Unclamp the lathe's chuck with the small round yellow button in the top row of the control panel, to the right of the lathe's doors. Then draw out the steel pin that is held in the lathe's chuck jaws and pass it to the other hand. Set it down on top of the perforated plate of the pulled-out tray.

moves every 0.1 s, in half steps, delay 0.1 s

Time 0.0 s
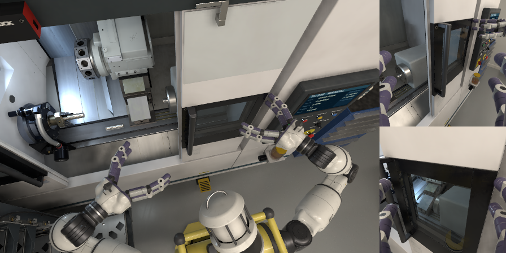C561 R593736396427507568568500573202t529383735i529616735m471616735r471384735e738814349 L460735329561514578579497438201t529617735i529383734m471383734r471617734e353827259

hold
Rt500512505i500494503m500494503r500506503
Rt500559516i500470511m500470511r500530511
Rt500609511i500435516m500435516r500565516
Rt500641483i500421512m500421512r500579512
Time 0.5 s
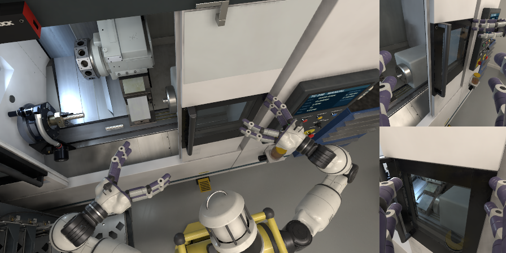C561 R593736396427507568568500573180t529403742i529608739m471608739r471392739e738814349 L460735329561514578579497438201t529617735i529383734m471383734r471617734e353827259

Rt500618462i500417506m500430504r500571504
Rt500565468i500429504m500459499r500542499
Rm500488499r500511499
R499502502t498516489i500460496m500500499r500501498 L500500500
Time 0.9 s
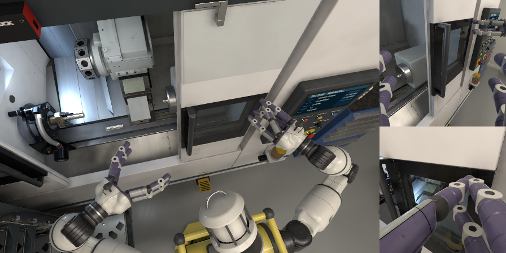C561 R593736395428507569569500573000t529540728i529558752m471522750r471478750e738813349 L460735329561514578579497438201t529617735i529383734m471383734r471617734e353827260

Rt494502498i500450482m500485486r500507487
R500500498t480480506i500451455m500488459r500512459 L500500500
R498498499t475470506i500456429m500492433r500503433
Rt479462509i500467434m500508440r500500443 L500500500
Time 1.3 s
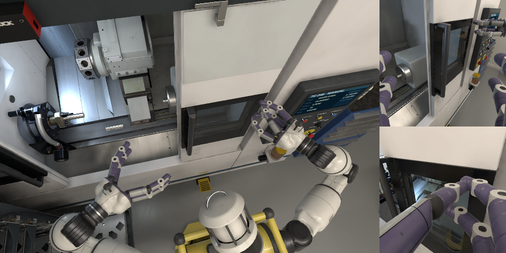C561 R593736396427507568568500573000t517532730i529543737m471509724r471488724e738814349 L460735329561514578579497438201t529617735i529383734m471383734r471617734e353827259

Rt491481501i500489453m500503464r500495468
Rt495493499i500506489m500504491r500497487
Rt497497498i500504494m500504495r500495495
Rt499497500r500498495 Lt500499500i500501500m500501500r500499500
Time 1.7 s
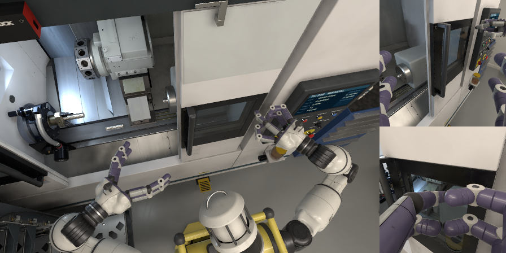C561 R593736396427507568568500573000t501503735i529516677m471514677r471484677e738813349 L460735329561514578579497438201t529617735i529383734m471383734r471617734e353827259

R508506492500498500500 L492506510497498505500t500488500i500512500m500512500r500488500
R520514481498496499500 L482516527492496510500i500512500m500512500r500488500
R536520467496494499500 L472526546486494518500t500490500i500511500m500511500r500489500
R548530458495492497500 L459538563482492527500t500494500i500511500m500511500r500489500
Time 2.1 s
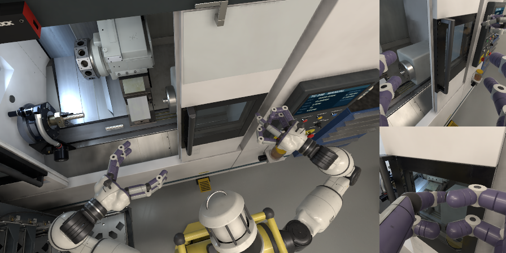C561 R596738393426508566567501575000t500500735i529518673m471518673r471483673e741814345 L457738333559521578580499440185t529606735i529395735m471395735r471605735e353825259

R544528461495492495500 L462536558483492524500t500495500i500511500m500511500r500489500
R533520472495494497500 L471528544486492518500t500494500i500511500m500511500r500489500
R521516483495494497500 L475522533491492514500t500493500i500511500m500511500r500489500
R521514483 L478518528493492514500t500492500i500511500m500511500r500489500
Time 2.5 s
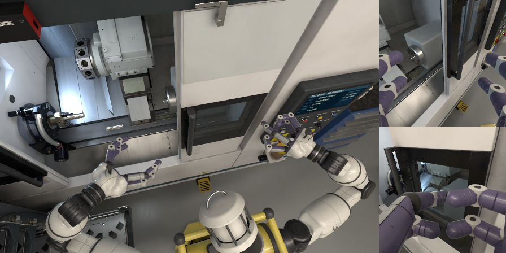C561 R604744385423511563563502577000t500500735i529518673m471518673r471483673e754815327 L449746344552538577582505442164t529598735i529408735m471408735r471592735e352817261

R525512482498496499500e521508458 L480518527493492512500t500492500i500511500m500511500r500489500
R525514482497496497500e504532491 L480520529491494514500t500492500i500511500m500511500r500489500
R525518484497496497500e488556517 L474524537491494516500t500491500i500511500m500511500r500488500
R528520481495496497500e477566532 L470526540491494516500t500491500i500512500m500512500r500488500
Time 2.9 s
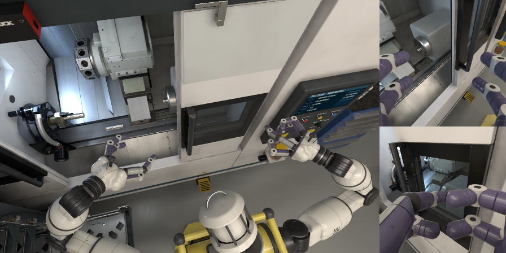C561 R609747381421513560561502579000t500500735i529518673m471518673r471483673e758818319 L444751351544548576583510445139t529587735i529422735m471422735r471578735e353813263

R532520478495496497500 L470526538491492516500t500491500i500512500m500512500r500488500
R538522477495496495500 L462532548488492521500t500491500i500512500m500512500r500488500
R551530470495496495500 L451544563485492526500t500490500i500512500m500512500r500488500
R561536470493496496500 L445550572486492530500t500490500i500512500m500512500r500488500e503460505
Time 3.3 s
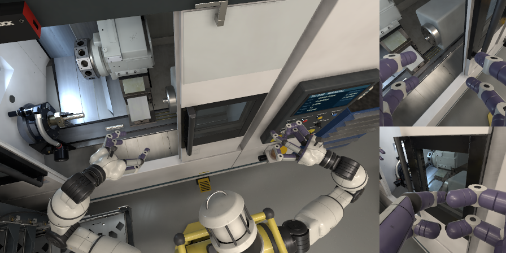C561 R618751375419515557558503581000t500500735i529518673m471518673r471483673e752835325 L435758361534560573583518447113t529575735i529436735m471436735r471563735e354809266

R563536471492496494500 L440552571486490530500t500490500i500512500m500512500r500488500e499456494
R562532473494498491500 L437550564490492529500t500489500i500512500m500512500r500488500e497460488
R564534477492500492500 L435554566492492528500t500488500i500512500m500512500r500488500e499478496
R568534482492500492500 L434554569494494528500t500488500i500505500m500505500r500495500
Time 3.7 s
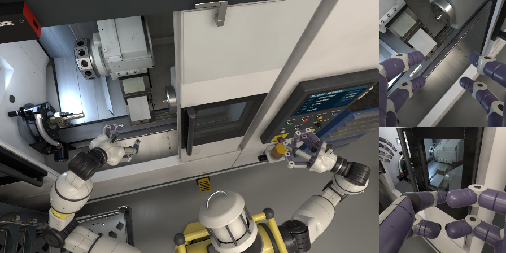C561 R632759369418518555557504582000t500500735i529518673m471518673r471483673e744853328 L421770376517573566579530447085t529561735i529451735m471451735r471549735e355802267

R571532486494500491500 L433556567494494528500t500488500i500505500m500506500r500495500
R570532490494502491500 L432556563494496528500t500487500i500503500m500503500
R569530494 L434554560496496528500t500496499i500509498m500508498r500492498
R571530498494504493500 L432554559498498527500t500498500i500501500m500501500r500499500
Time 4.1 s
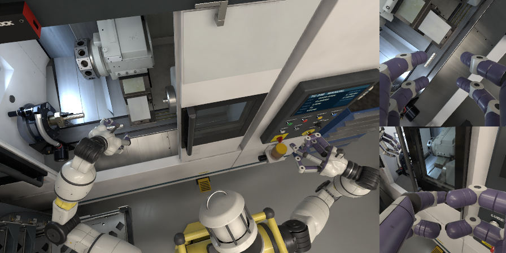C561 R648766365419521555557505582000t500500735i529518673m471518673r471483673e739863327 L406783390501579562573541446062t529545735i529457735m471458735r471543735e357801271

R573528504494506493500 L430556559500498527500t500493498i500508498m500508498r500492498
R571526506494508491500e521506468 L427556558502500526500t500499500i500497501m500498501r500502501
R572526510494510493500e539506438 L428556554502502526500t500498500
R573526514497510495500e535508437 L426554552503502524500
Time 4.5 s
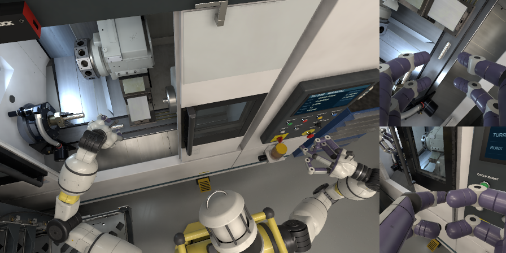C561 R664773366422524557560505580000t500500735i529518673m471518673r471483673e737870324 L389795403487579560563553443055t529542734i529461734m471462734r471538734e357803272

R574526518497512495500e529510438 L424554552503504524500m500498500
R573524522499512494500e522508446 L420560553503506524500r500501500
R569520525499514494500e524506443 L421556549507506521500
R572520528499516496500e517508451 L418556546509508521500
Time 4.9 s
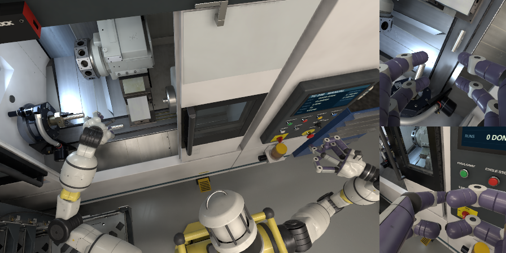C561 R681778370426526562565504576000t500500735i529518673m471518673r471483673e742874311 L372807415477576561551563441058t529542734i529458735m471459734r471541735e357808272

R568520529500516498500e511510458 L418556544509510521500
R567518534501516498500e514508454 L417556542508512519500
R568518536501518498500e511506460 L419556539510512518500
R566516536501518498500 L416554538512514518500
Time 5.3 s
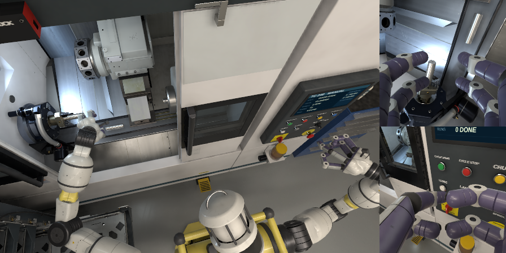C561 R696782378433527569572503569000t500500735i529518673m471518673r471483673e746876301 L353819425472571565536570439058t529542734i529458735m471459734r471542735e355813268

R563516541501518498500 L414556538512516518500
R557514540501518498500 L419552533511514514500
R551512535501518498500 L428544527513514511500
R541508527501514498500 L441532520512512509500
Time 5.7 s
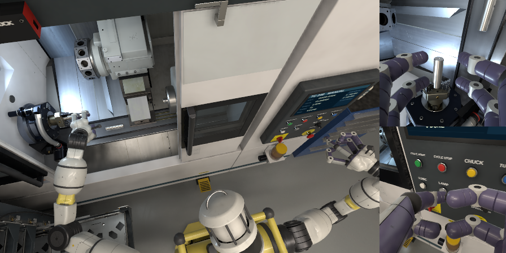C561 R710785386441526576579501561000t500500735i529518673m471518673r471483673e745877298 L336831433473564572521577440058t529542734i529458735m471458734r471542735e354819263

R528506522502512500500 L456526514510508508500
R518506516 L473514508506504507500
L490506502
hold
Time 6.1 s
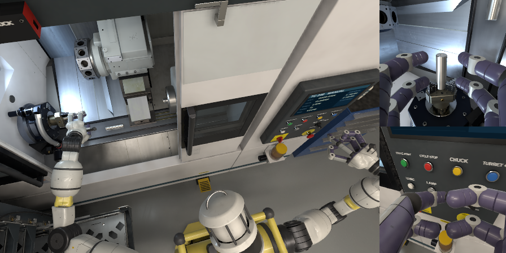C561 R716787391446526580583500556000t500500735i529518673m471518673r471483673e745879297 L327836436475560576514580442058t529542734i529458735m471458734r471542735e353822260

hold
R497500513 L484508512502500500500
R494500526 L469520526
R489500540 L457536543
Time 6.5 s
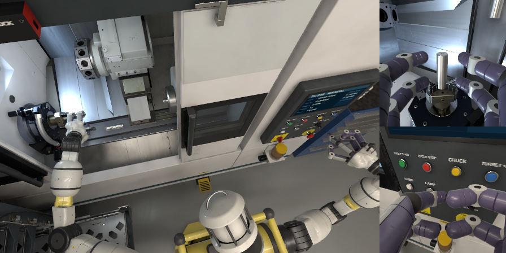C561 R716787393446526580583500555000t500500735i529518673m471518673r471483673e745879298 L325837438474559577514581443058t529542734i529458735m471458734r471542735e353823260

R488498546 L452542552
R489498550502502500500 L451542554
R490500547 L455542554
R490500537 L465538545
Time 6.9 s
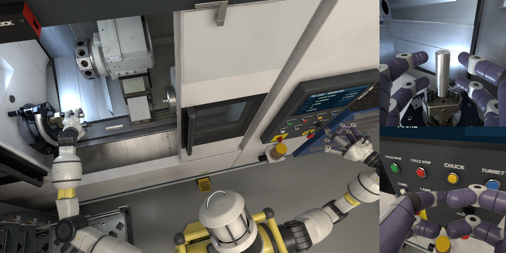C561 R713786403446527580583500556000t500500735i529518673m471518673r471483673e746876299 L314846449476560577514580442058t529542734i529458735m471458734r471542735e357824271

R494500528 L479530536502498501500e510474526
R496498519 L485520526e501450514
R497498515 L486512518e499448506
R498498509 L490510510e499460506
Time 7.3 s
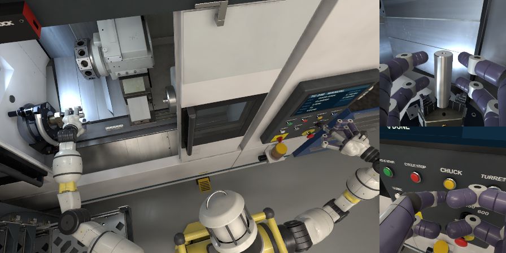C561 R712786409447527580583500555000t500500735i529518673m471518673r471483673e747874300 L310852457476559577514581442058t529542734i529458735m471459734r471542735e361820279

R499500504 L492504502e500480498
hold
hold
hold
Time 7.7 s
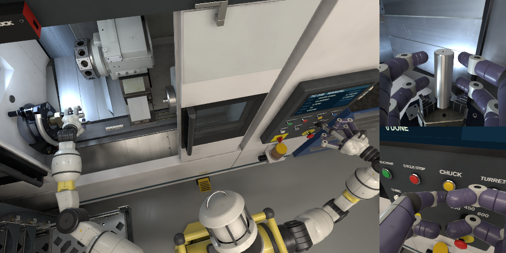C561 R711786410447526581583500555000t500500735i529518673m471518673r471483673e747874300 L308853457475559577514581443058t529542734i529458735m471458734r471542735e361814279

R500500500 L500502500
L500500500
Lt500491500i500510500m500509500r500490500
Lt500489500i500512500m500512500r500488500
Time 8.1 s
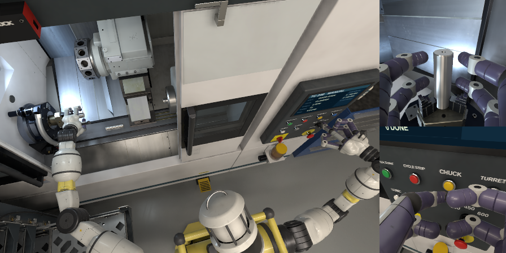C561 R711786410447526581584500555000t500500735i529518673m471518673r471483673e746874300 L308853457475559577514581443058t529542734i529458735m471459734r471542735e361814279

Lt500488500i500513500m500512500r500488500
Lt500499500i500503499m500502500r500497499
Lt500490497i500515495m500514495r500484495
Lt500480492i500529488m500529488r500470488
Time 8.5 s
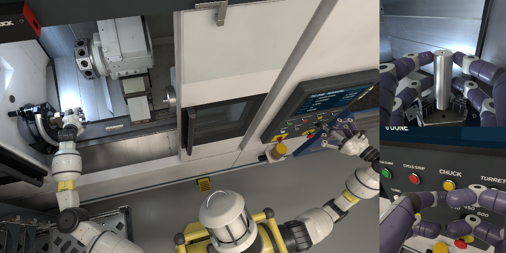C561 R711786410447526581584500555000t500500735i529518673m471518673r471483673e746874300 L308853458475559577514581443035t529531734i529471734m471469734r471531734e361814280

Lt500470488i500542481m500542481r500457481
Lt500473488
Lr500459481
L500496498500500502500
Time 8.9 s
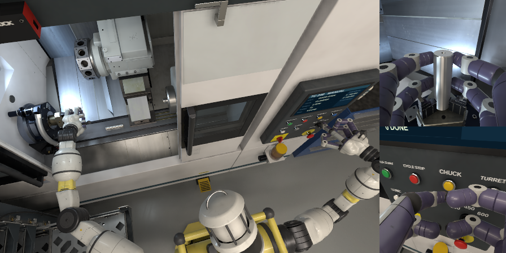C561 R711786410447526581584500555000t500500735i529518673m471518673r471483673e746874300 L308853458475559577514581443027t529527733i529474733m471472733r471528733e361814280

Lt500474489i500539482
hold
hold
R498500511
R495500524
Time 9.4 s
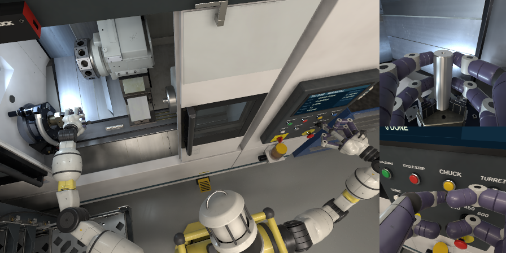C561 R711786410447526581584500555000t500500735i529518673m471518673r471483673e746874300 L308853458475559577514581443027t529527733i529474733m471472733r471528733e361814280

R494500528
R495500524
R496500517
R497500513
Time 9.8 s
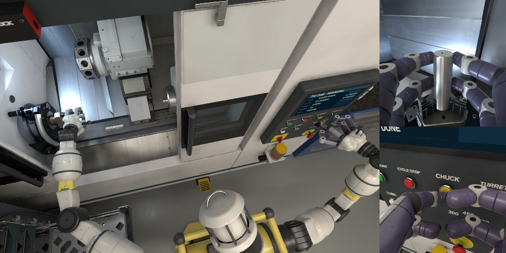C561 R710786416447526580583500555000t500500735i529518673m471518673r471483673e747872301 L308854458474559577514581443027t529527733i529474733m471473733r471528733e361814280

R498500511
R498502511
R496502511t501501500 L502492500
R498502509 L502492500
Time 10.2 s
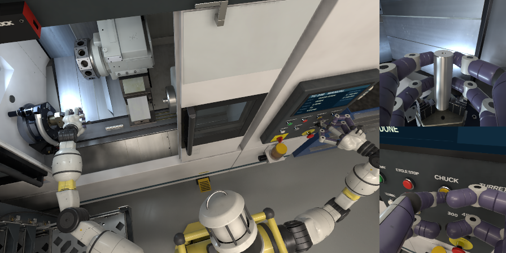C561 R710786417447526580583500555000t499499735i529518673m471518673r471483673e748872302 L308854458475559577514581443027t529527733i529475733m471473733r471528733e361815280

R501502496
R503502479t501502500
R511500448 L499492496
R519498422
R524498406t500499500
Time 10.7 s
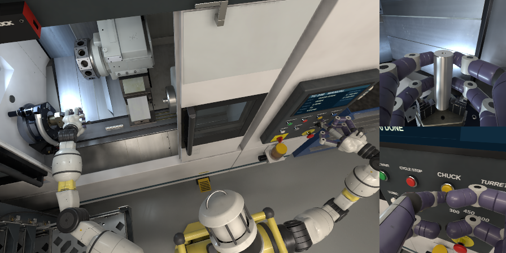C561 R711786412447526581584500555000t500501735i529518673m471518673r471483673e746874301 L308854458475559577514581443027t529527733i529475733m471473733r471528733e361815279

R525500402 L499492496
R522500411
R518500426
R509502457
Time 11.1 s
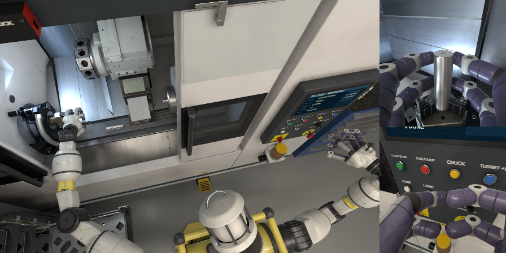C561 R716786393448524582584499554000t500500735i529518673m471518673r471483673e744880298 L308854458475559577514581443027t529527733i529475733m471473733r471528733e361815280

L500494498
R502500500
hold
hold
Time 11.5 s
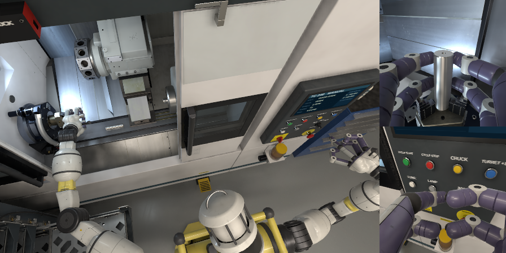C561 R717786386447525581584500555000t500500735i529518673m471518673r471483673e744880297 L308854458475559577514581443027t529527733i529475733m471473733r471528733e361815280

R500500500
Rt501494502i500501506m500501506r500498506
Rt507466510i500515533m500515533r500484533
Rt517427511i500552558m500552558r500447558
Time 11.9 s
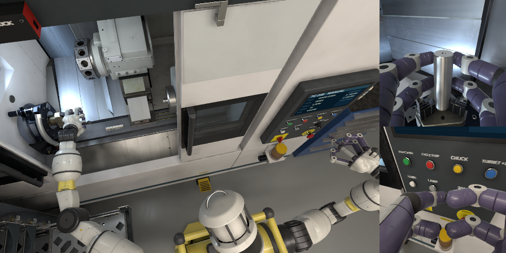C561 R717786386447526581583500555000t501499735i529518675m471518674r471482674e744879297 L308854458475559577514581443027t529527733i529475733m471473733r471528733e361815280

Rt524405500i500578552m500578552r500422552
Rt517424491i500574526m500574527r500426526
Rt511458490m500543505
Rt506483494i500524498m500524498r500477498
